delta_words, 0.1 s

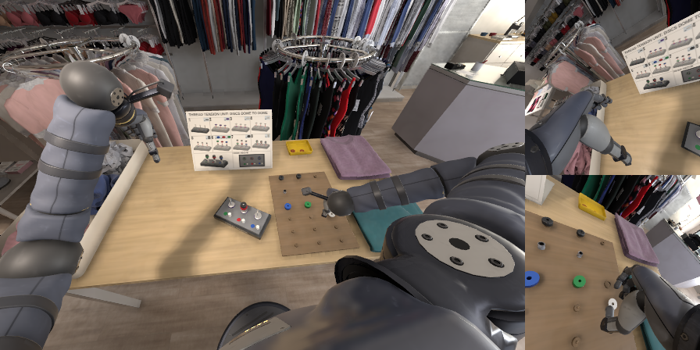R 256 614 381, 1 100 2, 43 -3 90, 22, tips 17 21 106, 17 73 108, 6 43 74, -10 40 66, -21 39 59. L -305 308 391, 0 100 0, 47 0 -88, 96, tips 15 12 123, 21 -106 124, 4 -106 125, -13 -107 122, -28 -104 102. Base. Camera 686, 0 74 67, 100 0 0

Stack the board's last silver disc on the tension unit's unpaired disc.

R right 27 down 8 near 1 cw 5 open 1t500501500i500500500m500500500r500500500l500500500 L right 0 B500500500
